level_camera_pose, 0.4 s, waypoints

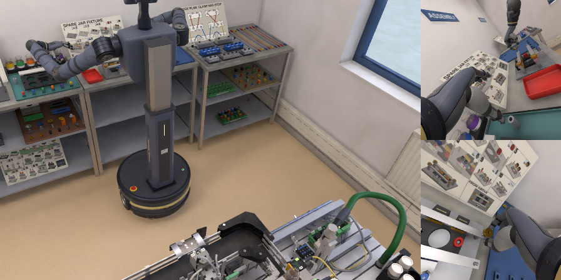R -476 1139 2209, 0 100 0, -41 0 91, 11, tips 15 29 124, 15 65 126, 6 45 63, -10 43 56, -22 42 51. L -853 1104 2039, 33 86 38, -56 50 -66, 96, tips 15 12 123, 21 -106 124, 4 -106 125, -13 -107 122, -28 -104 102. Base. Camera 1247, 5 65 76, 100 -8 0
R381785802500600500459500591011t500500500i500500500m500500500r500500500l500500500 L287776760533586538444550434096t500500500i500500500m500500500r500500500l500500500 B500500500

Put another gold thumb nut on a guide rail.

R381785803500600501460499592000t501508498i502492498r500499500l501500500 B500500501
